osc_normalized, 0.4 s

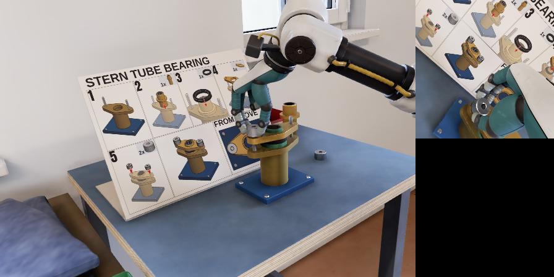R 413 -338 146, 0 1 -100, 82 -58 -1, 20, tips 16 28 124, 24 62 125, 6 63 125, -10 43 56, -22 42 51. Base. Camera 340 350 383, 22 -91 -34, -98 -20 -9

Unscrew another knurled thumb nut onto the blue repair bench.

[-0.004, 0.002, 0.002, -0.006, 0.003, 0.468, 0.90, 0.000, 0.000, 0.000, 0.000, 0.000, 0.000, 0.000, 0.000, 0.000, 0.000, 0.000, 0.000, 0.000, 0.000, 0.000, 0.000, 0.000, 0.000]
